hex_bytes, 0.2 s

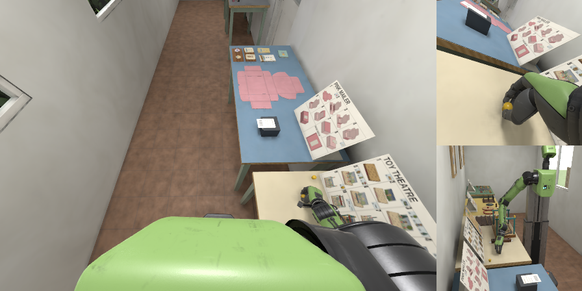R 458 810 163, 3 100 4, 49 -5 87, 13, tips 15 33 124, 25 60 125, 6 62 125, -10 41 58. Base. Camera 1631, 0 86 51, 100 0 0

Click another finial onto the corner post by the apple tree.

7FF808778800800800FFF80080080080080080080080080080080C7EF800800800
